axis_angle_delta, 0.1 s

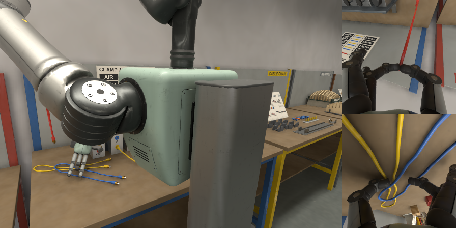R 630 105 9, 3 33 -94, -90 42 11, 36, tips 0 -28 129, 23 103 129, 0 26 131, -23 99 132. L 778 176 480, 48 -41 -78, 34 90 -27, 0, tips 0 11 129, 23 -78 145, 0 -5 132, -23 -78 146. Base. Camera -314 400 527, 69 -68 -25, -70 -72 4

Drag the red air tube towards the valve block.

right position: -0.1 0.0 -0.6; rotation: 0.29 0.94 0.18 0.7; gripper: 4.2; thumb: 0.0 -0.6 0.4; index: 0.0 0.0 0.0; middle: 0.0 0.0 0.1; ring: 0.0 0.3 -0.4
left position: 0.1 0.1 -0.2; thumb: 0.0 -2.0 -1.5; index: 0.0 0.0 0.0; middle: 0.0 3.1 -3.0; ring: 0.0 0.1 0.0
base: 0.0 0.0 0.0
